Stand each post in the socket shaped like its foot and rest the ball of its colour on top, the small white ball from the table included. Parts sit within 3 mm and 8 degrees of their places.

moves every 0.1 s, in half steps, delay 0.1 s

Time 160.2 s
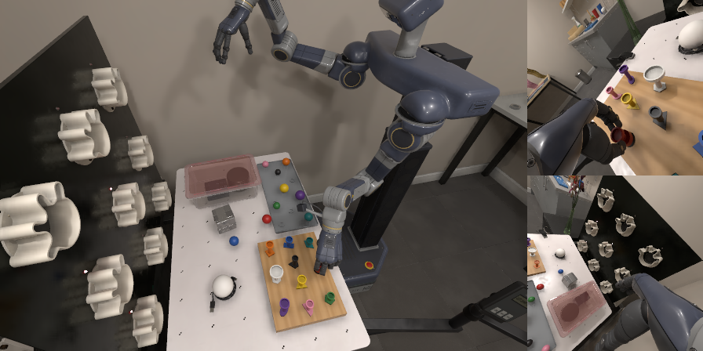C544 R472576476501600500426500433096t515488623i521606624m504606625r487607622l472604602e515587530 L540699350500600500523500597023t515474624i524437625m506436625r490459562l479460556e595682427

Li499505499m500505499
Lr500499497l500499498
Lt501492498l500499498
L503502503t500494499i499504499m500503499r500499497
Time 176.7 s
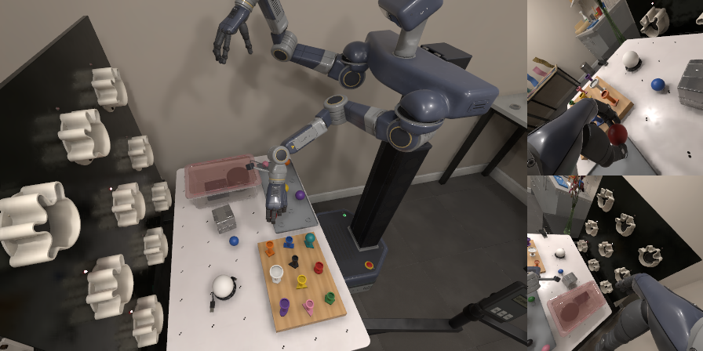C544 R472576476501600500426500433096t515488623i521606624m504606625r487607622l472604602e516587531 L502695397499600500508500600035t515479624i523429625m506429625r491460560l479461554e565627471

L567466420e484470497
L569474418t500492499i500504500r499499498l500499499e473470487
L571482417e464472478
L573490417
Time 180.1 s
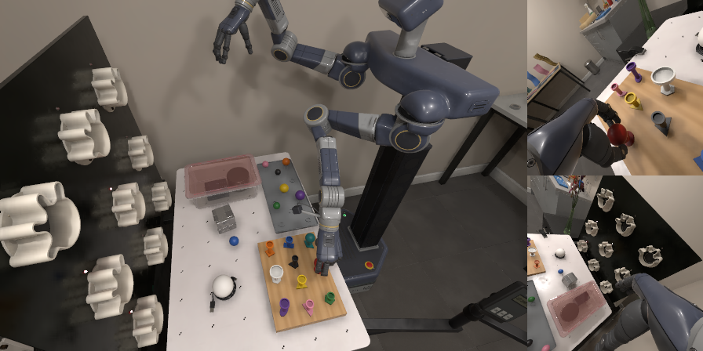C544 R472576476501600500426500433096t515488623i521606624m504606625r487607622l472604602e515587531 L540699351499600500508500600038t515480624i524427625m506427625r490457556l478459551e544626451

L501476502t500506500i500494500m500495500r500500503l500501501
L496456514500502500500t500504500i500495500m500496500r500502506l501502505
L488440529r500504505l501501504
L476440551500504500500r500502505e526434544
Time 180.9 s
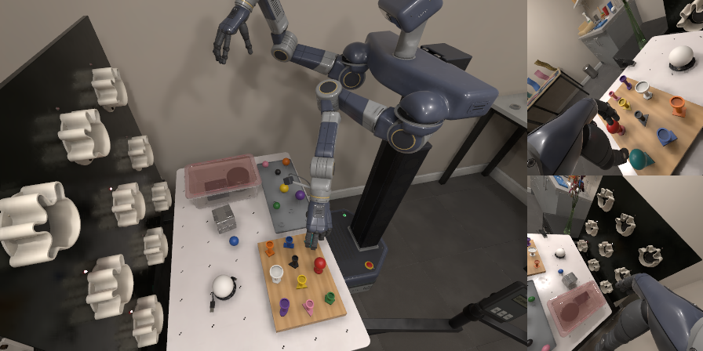C544 R472576476501600500426500433096t515488623i521606624m504606625r487607622l472604602e516587530 L531682368499600500512500599051t515486624i524421625m506421625r490459565l479461557e554609465

L458488588500506500500r500501501e569506548
L457496591502506499500e562508537
L457502591502506499500e558520530
L458508588502506499500e549524523
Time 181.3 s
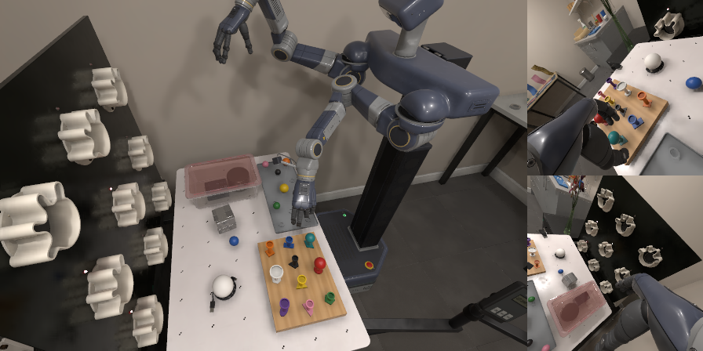C544 R472576476501600500426500433096t515488623i521606624m504606625r487607622l472604602e515587531 L522680388500600500517500599051t515486624i524421625m506421625r490460566l479461559e570610476

L458512588503506501500e541518517
L458520586501504502500e530524509
L459530584500504500500e520530504
L463544576502506499500e513534500
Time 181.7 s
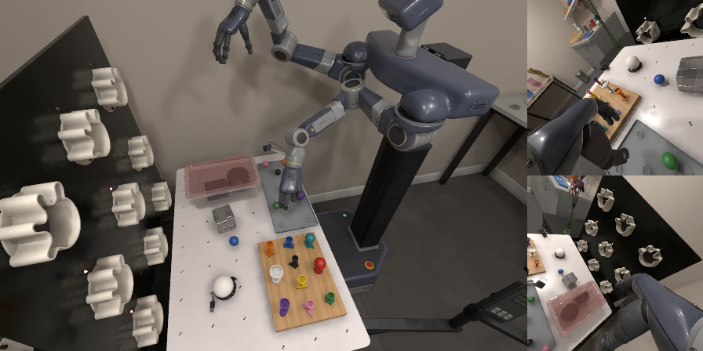C544 R472576476501600500426500433096t515488623i521606624m504606625r487607622l472604602e515587531 L512684408499600499520501598051t515486624i524421625m506421625r490460566l479461559e580616480

L469556568502506499500e505536496
L477562549e500536494
L486560529501504502500e498534492
L495548512
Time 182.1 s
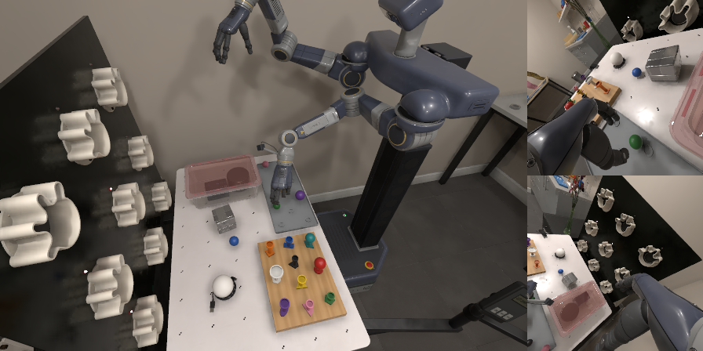C544 R472576476501600500426500433096t515488623i521606624m504606625r487607622l472604602e515587531 L506696421500600500524500597051t515486624i524421625m506421625r490460566l479461559e582624480

L501530504
L504516499
L502508499
hold
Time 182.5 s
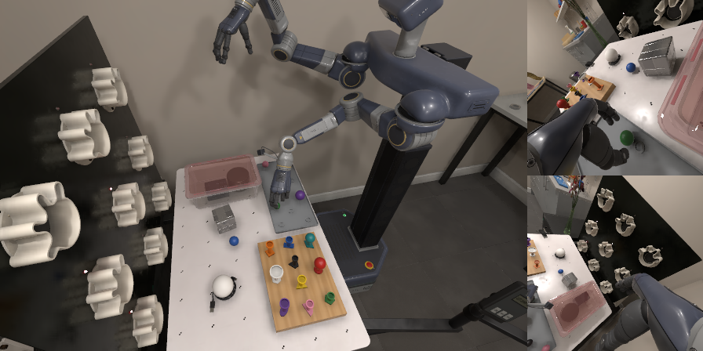C544 R472576476501600500426500433096t515488623i521606624m504606625r487607622l472604602e515587530 L505702422499600500525500597051t515486624i524421625m506421625r490460566l479461559e582628479

hold
L503502497t500499500i499501500m500501500
L503518497t500497500i499502500
L503534497t500493499i499504499m500503499r500500498l500499499
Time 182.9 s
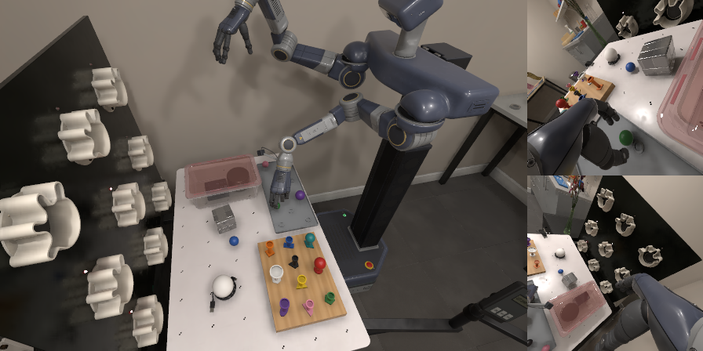C544 R472576476501600500426500433096t515488623i521606624m504606625r487607622l472604602e515587530 L505703422499600500525500597050t515486624i524421625m506421625r490460566l479461559e582629478

L501536497t500498500i500501500m500501500r499500500l500500501
L502532499t500495500i500503500m500503500r500500499l500500499
L502524499t500501500i501500500m500501500r500500501l500500501e492508494
L502514499e491502497
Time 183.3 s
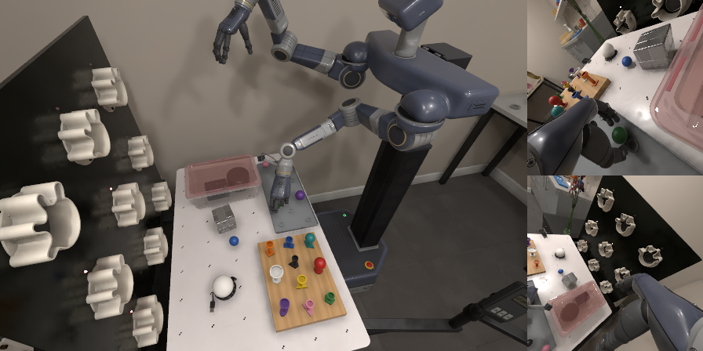C544 R472576476501600500426500433096t515488623i521606624m504606625r487607622l472604602e515587530 L505711422499600500525500597042t515480624i523424625m506424625r490460565l478461559e582633477

L502506499i500499500e495502497
hold
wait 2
L501498497t500496500i500508500m500508500
Li500510500m500510500
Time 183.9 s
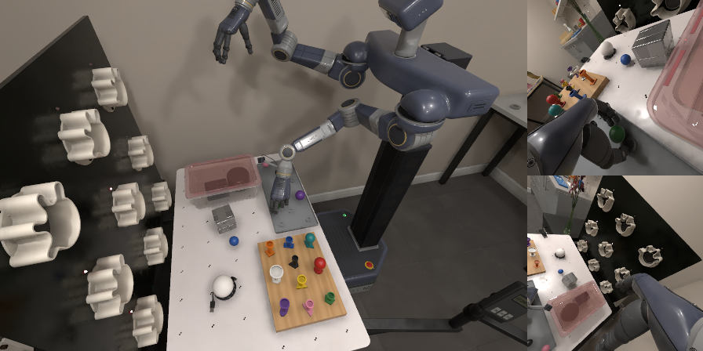C544 R472576476501600500426500433096t515488623i521606624m504606625r487607622l472604602e515587531 L505712422499600500525500597044t515482624i524423625m506424625r490460566l478461560e581634476

Lt500496500i500505500m500504500
Lt500497500i500504500m500503500
Lt500497500i500502500
Lt500497500
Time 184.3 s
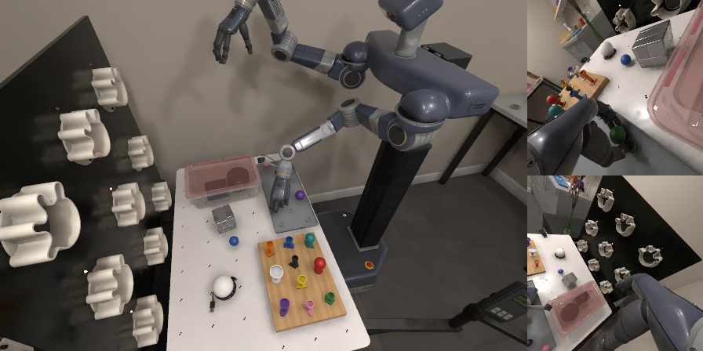C544 R472576476501600500426500433096t515488623i521606624m504606625r487607622l472604602e515587531 L505712422499600500525500597032t515478624i524432625m506431625r490460566l478461560e581634476

Lt500496500
Lt500498500i500501500
Lt500494499i500503499m500503499r500500498l501500498
Lt500493499i500504499m500504499r500500497
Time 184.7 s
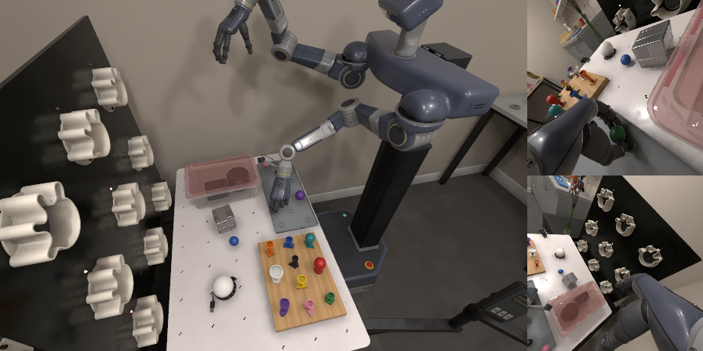C544 R472576476501600500426500433096t515488623i521606624m504606625r487607622l472604602e515587531 L505712422499600500525500597028t515476624i524433625m506433625r490460566l478461560e581634476

L503486497t500492498i499505499m500505499r500500497l501500497
L505462496r500500497
L510438484r500500497l501500498
L517422461r500500497l500500498e493448513
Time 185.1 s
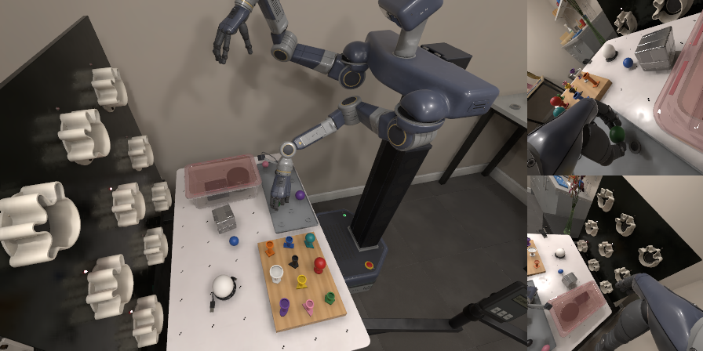C544 R472576476501600500426500433096t515488623i521606624m504606625r487607622l472604602e515587531 L505707421499600500525500597026t515475624i523434625m506434625r490460562l479461556e582632477

L527422437r500500497l500500498
L534434420
L537448411i500504499r500499497l500499498
L541458408e461462489
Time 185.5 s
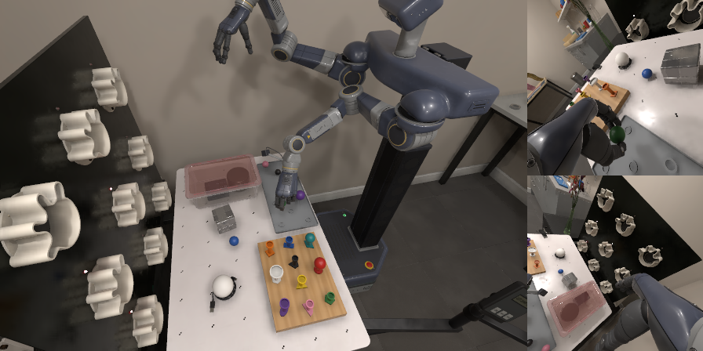C544 R472576476501600500426500433096t515488623i521606624m504606625r487607622l472604602e515587530 L511691407499600500525500597026t515475624i523435625m506434625r490460559l479461554e580621479

L542468405e451458484
L544474405r499499499l500499498e442462474
L545480402e435468466
L546486400e425470454
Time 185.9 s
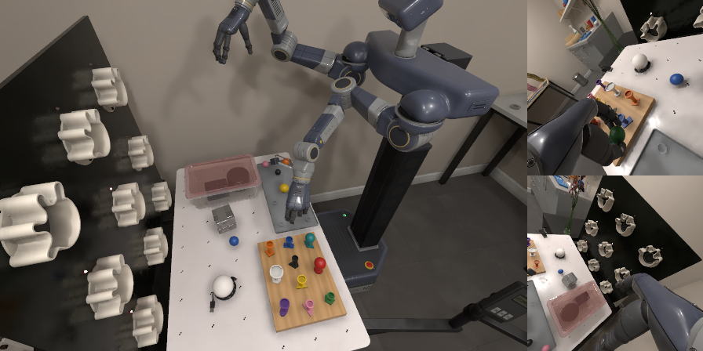C544 R472576476501600500426500433096t515488623i521606624m504606625r487607622l472604602e515587530 L520685387499600500525500597026t515475624i524435625m507434625r490459557l478459552e570612476

L546490398r500498499
L544494398
L544498398
L546502400
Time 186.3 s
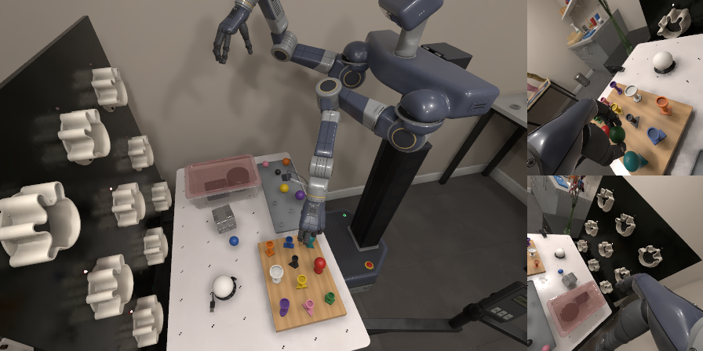C544 R472576476500600500426500433096t515488623i521606624m504606625r487607622l472604602e515587531 L529683365499600500524500597026t515475624i524435625m507434625r490457556l478459551e553608464

L545504400e436542415
L545508402e443544403
L545514402t501492498l500499500e452550398
L545522402e463556394
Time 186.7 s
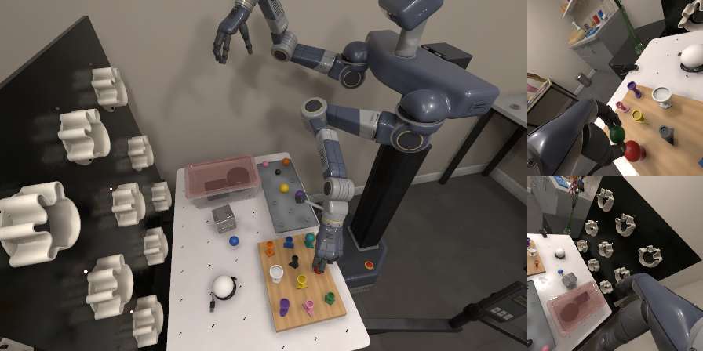C544 R472576476501600500426500433096t515488623i521606624m504606625r487607622l472604602e515587531 L538685343499600500525500597026t515475624i524435625m507434625r490457556l478459551e539616446

L540530414e476550403
L532540436500500500500
L520544462
L509538487
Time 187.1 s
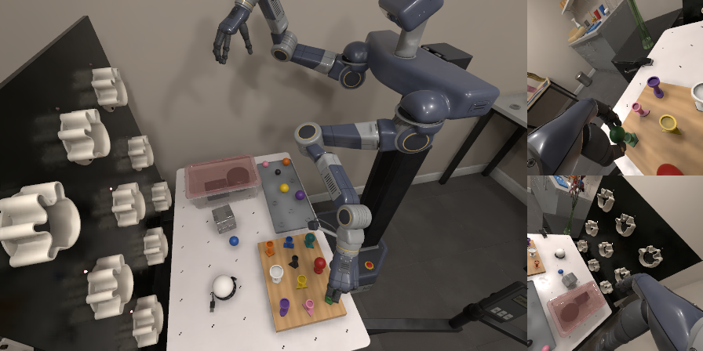C544 R472576476501600500426500433096t515488623i521606624m504606625r487607622l472604602e515587531 L545692326500600501525499597026t515475624i524435625m507434625r490457556l478458551e533627425

L502526499
L501512502
L500504500
L500502500
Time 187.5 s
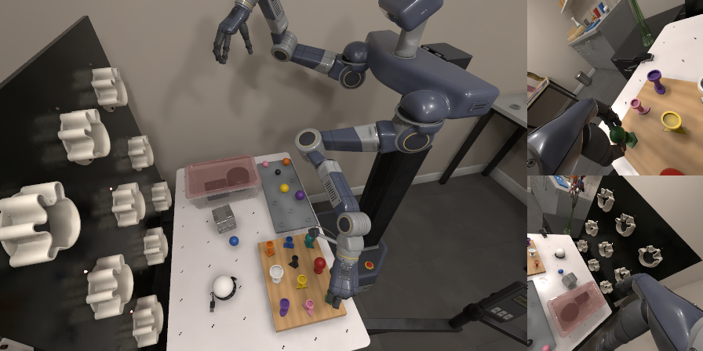C544 R472576476501600500426500433096t515488623i521606624m504606625r487607622l472604602e516587531 L546697326500600500525500597026t515475624i524435625m507434625r490457556l478458551e534632423

hold
hold
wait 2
Lt502492499m500505498
L503498501
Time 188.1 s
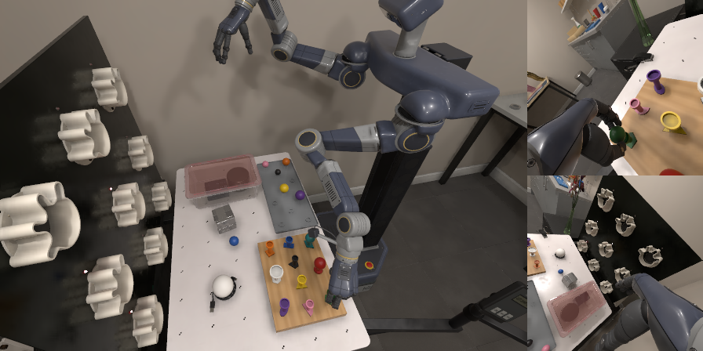C544 R472576476501600500426500433096t515488623i521606624m504606625r487607622l472604602e515587531 L545697326499600500525500597026t515475624i524435625m507434625r490457556l478458551e534632423

hold
hold
L503500501
L503504503
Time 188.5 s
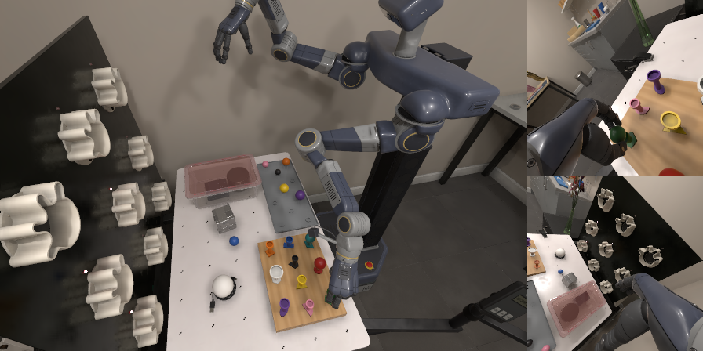C544 R472576476501600500426500433096t515488623i521606624m504606625r487607622l472604602e515587531 L545697326499600500525500597026t517475624i524435625m507434625r490457556l478458551e534632423

L503508503
L503510501
L503510501
hold
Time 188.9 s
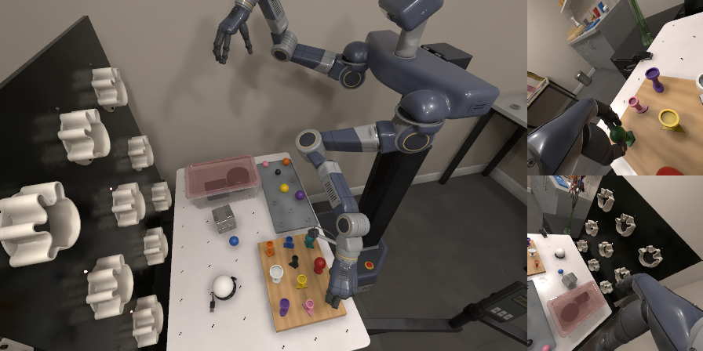C544 R472576476501600500426500433096t515488623i521606624m504606625r487607622l472604602e515587531 L546699326499600500525500597026t517475624i524435625m507434625r490457556l478458551e535633424

hold
L502500499t499492498m499504499
Lt500496500i500502500m500502500
Lt501500500i500499500m501500500
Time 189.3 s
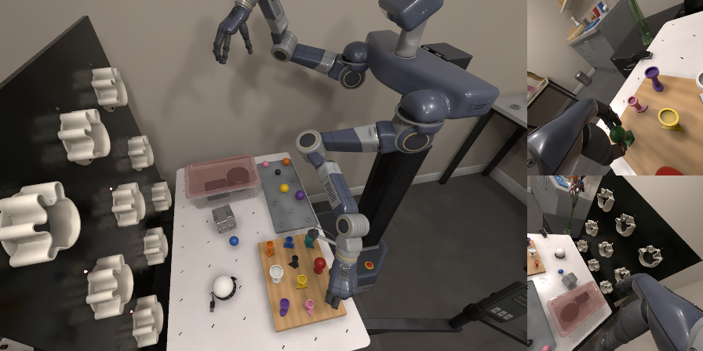C544 R472576476501600500426500433096t515488623i521606624m504606625r487607622l472604602e515587531 L546700326499600500525500597026t516475624i524435625m506434625r490457556l478458551e535634424

Lt501502500i500498500m500498500
L503496501t500503500i500497500m500497500
L503488501t500504500i500496500m500496500
L499480503t499508500i500490500m500491500r500502502l500501502
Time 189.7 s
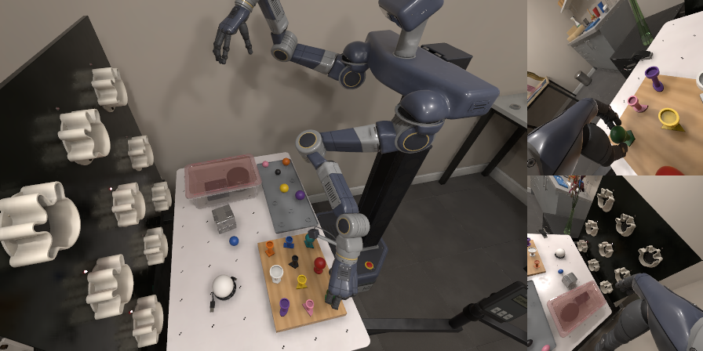C544 R472576476501600500426500433096t515488623i521606624m504606625r487607622l472604602e515587531 L546699326499600500525500597032t517478624i524432625m507432625r490457556l478458551e535634424

L483464512i500490500m500490500r500501504l500501503e492464515
L466454525r500503505l500501503e492448530
L443456539t499502500r500501506l501502505e498440547
L427466548r500500504l501501503e505442557
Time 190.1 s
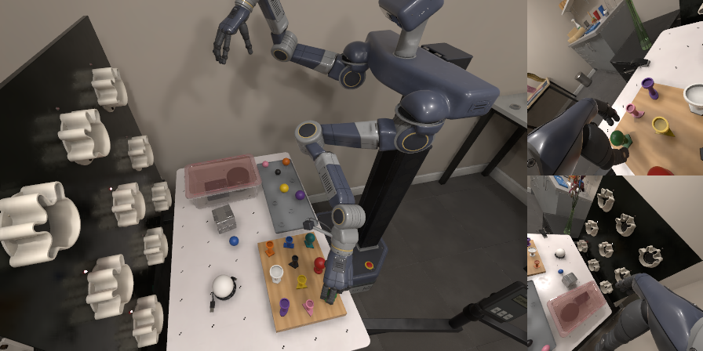C544 R472576476501600500426500433096t515488623i521606624m504606625r487607622l472604602e515587531 L540692330499600500525500597049t516485624i524422625m507421625r490460561l478459554e534627427

L420474552r500499503l500500503e511446555
L420482554r500500502l500500502e515454554
L419488555r500500502
L417492555
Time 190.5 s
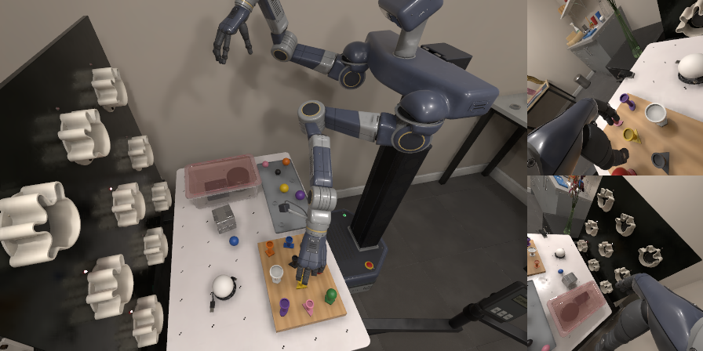C544 R472576476501600500426500433096t515488623i521606624m504606625r487607622l472604602e516587531 L522687342499600500525500597050t515486624i524421625m507421625r490459565l478460558e536616439

L416494553r500500501l501500501
L416496553
L419498555
L419500555l500501501e514524517
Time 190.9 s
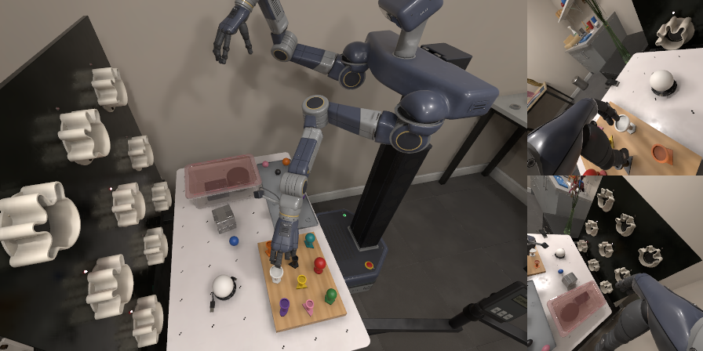C544 R472576476501600500426500433096t515488623i521606624m504606625r487607622l472604602e516587530 L504686354500600500525500597050t515486624i524421625m507421625r490459566l479460559e540615448

L418504553e509524508
L418508553e504526499
L418512553e499528490
L420516552e495526483
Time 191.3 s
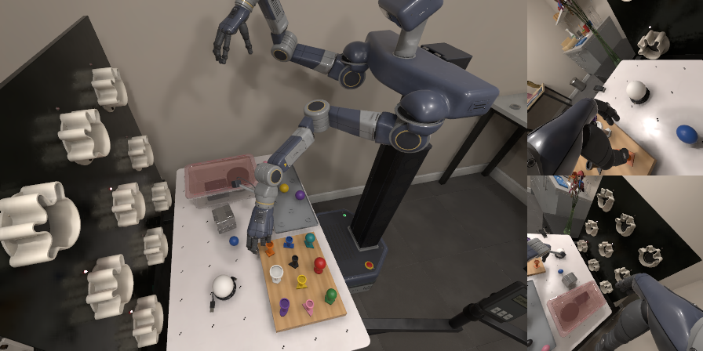C544 R472576476501600500426500433096t515488623i521606624m504606625r487607622l472604602e515587531 L485687366500600500525500597050t515486624i524421625m507421625r490459566l478461560e543621451

L421526550e489528472
L424534546
L439542540
L457544530
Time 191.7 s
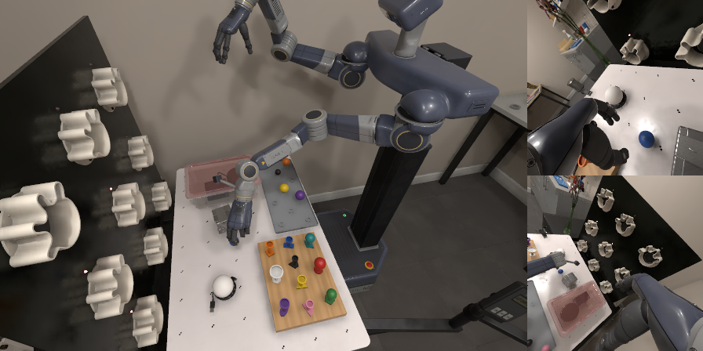C544 R472576476501600500426500433096t515488623i521606624m504606625r487607622l472604602e515587531 L468693377500600500525500597050t515486624i524421625m507421625r490459566l478461560e541627446

L478540515
L493530504
L500518500
L502508499
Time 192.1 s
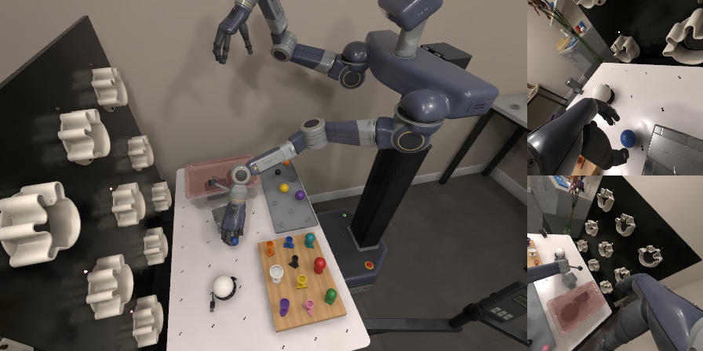C544 R472576476501600500426500433096t515488623i521606624m504606625r487607622l472604602e515587531 L463701380500600500525500597050t515486624i524421625m507421625r490459566l478461560e540632440

hold
hold
L504520499
L504538499
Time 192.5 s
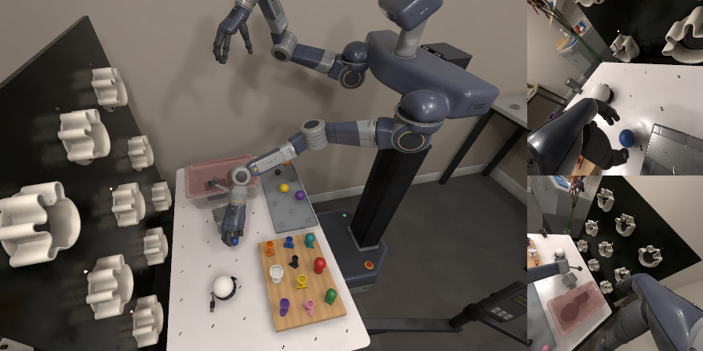C544 R472576476501600500426500433096t515488623i521606624m504606625r487607622l472604602e515587531 L463702380499600500525500597050t515486624i524421625m507421625r490459566l478461560e540633440

L504542499e498518480
L502536499
L502524499
L504514499
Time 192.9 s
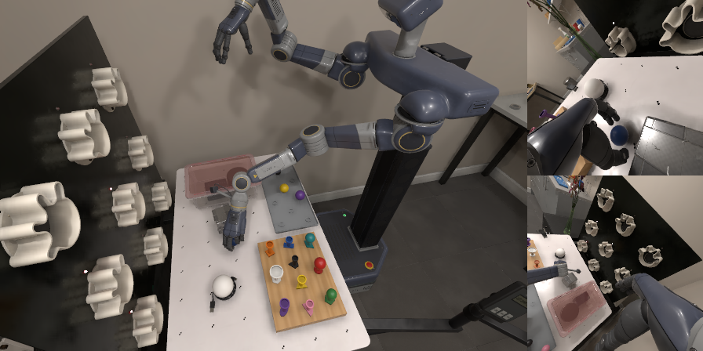C544 R472576476501600500426500433096t515488623i521606624m504606625r487607622l472604602e515587531 L463711380500600500525500597050t515486624i524421625m507421625r490459566l478461560e540637436

hold
hold
hold
L502500499
Lt500495500i500504500m500504500
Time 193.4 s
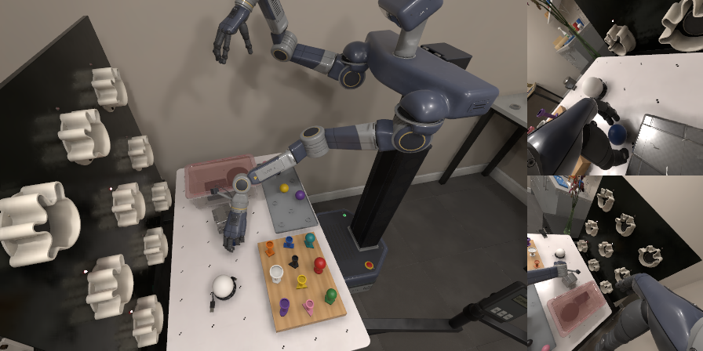C544 R472576476501600500426500433096t515488623i521606624m504606625r487607622l472604602e516587531 L463712380499600500525500597050t515486624i524421625m507421625r490459566l478461560e540638436

Li500505500m500505500
Lt500495500i500505500m500505500
Lt500496500i500505500m500505500
Lt500496500i500505500m500505500
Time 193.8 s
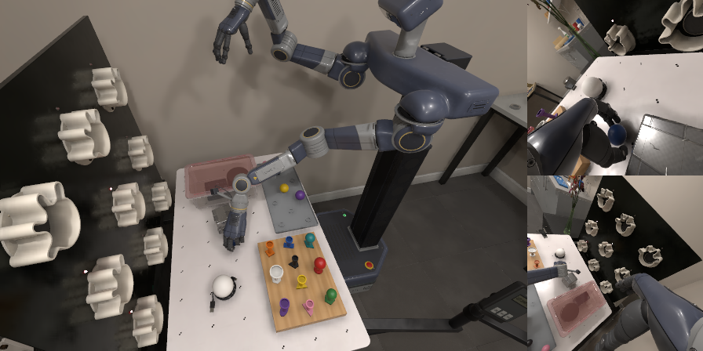C544 R472576476501600500426500433096t515488623i521606624m504606625r487607622l472604602e516587531 L463713380499600500525500597040t515481625i524426625m507426625r490459566l478461560e540638435

Lt500496500
Li499502500l500500499
Lt500493499i499503500m499503499r500500497l501499498
L504494499t500492498i499503499l501500497
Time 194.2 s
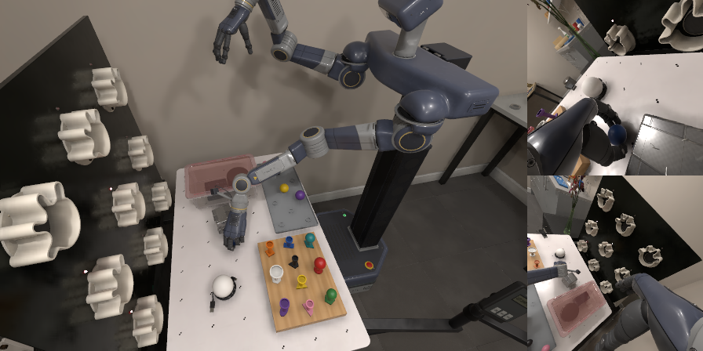C544 R472576476501600500426500433096t515488623i521606624m504606625r487607622l472604602e516587531 L463713380499600500525500597034t515479625i524430626m507429626r490459566l478461559e540638435

L504474499t500490498i500505499m500506498r500500497l501499497
L508448500t500492499r500500497
L522424497r500500497l500500498e502460539
L539414496t501491498r500500497l500500498e508452552
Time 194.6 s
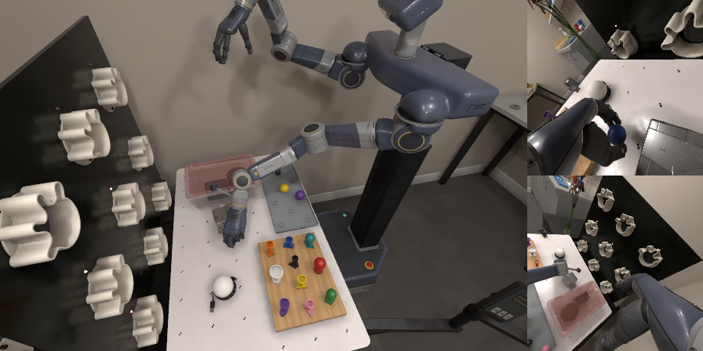C544 R472576476501600500426501433096t515488623i521606624m504606625r487607622l472604602e515587531 L464705379499600500525500597032t515478625i524431625m507430625r490459562l479460556e540636438

L559418494t501492498i499503499m500504499r500500497l500500498e518454559
L577430493t500494499i499502500m500503500r500499498l500499498e525458559
L589446491e530464556
L597460489t500493499i500503499m500504499e532470551
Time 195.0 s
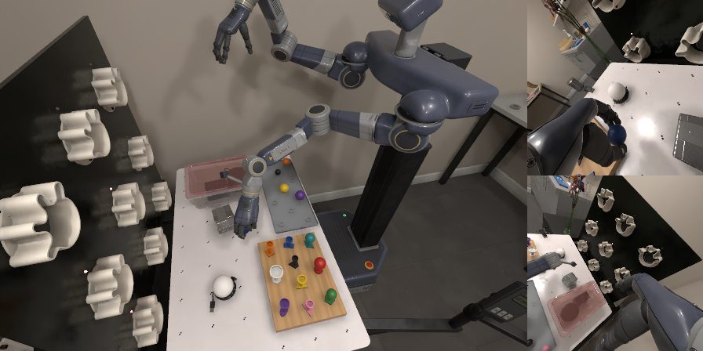C544 R472576476501600500426500433096t515488623i521606624m504606625r487607622l472604602e516587531 L477689378499600500525500597033t515478624i524431626m507430626r490459559l479460553e545625452

L601474488e533472546
L603482487t500495499i500502499m500503499l500500501e528474535
L603494487r500500501e529480533
L601506488t501494499e525484526
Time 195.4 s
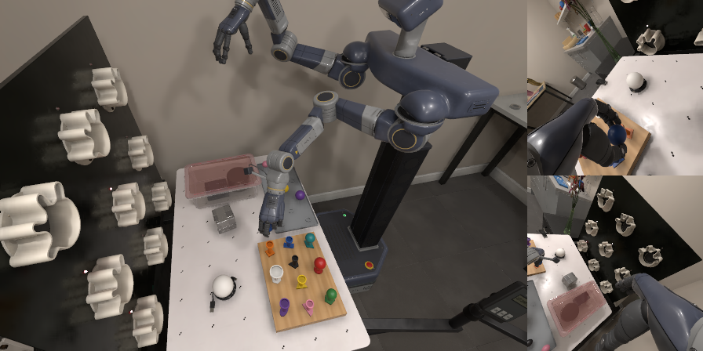C544 R472576476501600500426500433096t515488623i521606624m504606625r487607622l472604602e516587531 L499684376499600500525500597033t515478624i524431625m507430626r490459559l478459553e552619462

L584522489t501492499i499503500m499504499
L562534491t501490498i499504499m499505498r499499499l500500499
L534536494r499499498l500499498
L511532496t500492499
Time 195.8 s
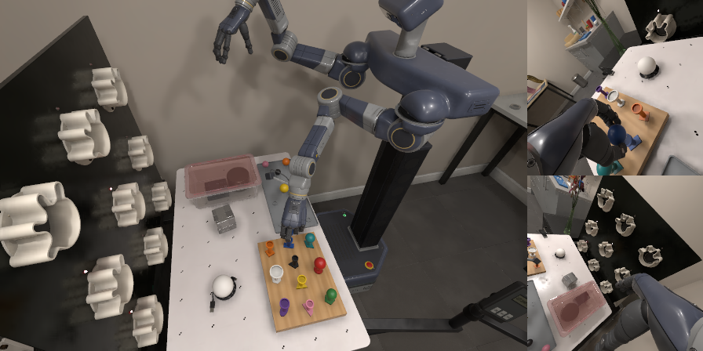C544 R472576476501600500426500433096t515488623i521606624m504606625r487607622l472604602e515587531 L515689374499600500525500597032t515478624i524431625m506430625r490458559l478459553e557617467

L502522499i500504500
L502510499
Lt500491498r500499499
Lt500492498i499503499m500504499
